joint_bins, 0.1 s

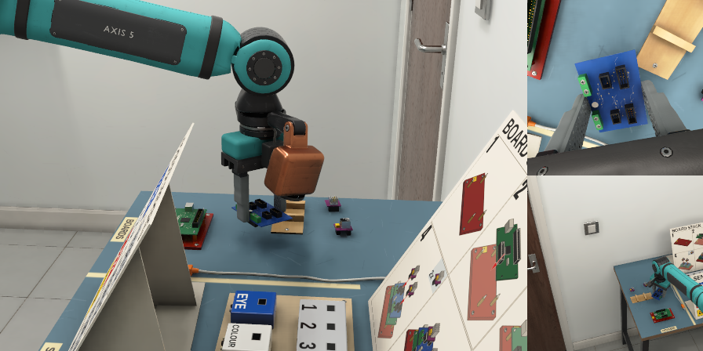R joints 9 7 97 0 75 62, 720 -106 55, 0 0 -100, 95 32 0, 55. Camera 476 -1070 491, 23 90 -36, 97 -25 0

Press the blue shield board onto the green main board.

125 123 131 127 130 146 92
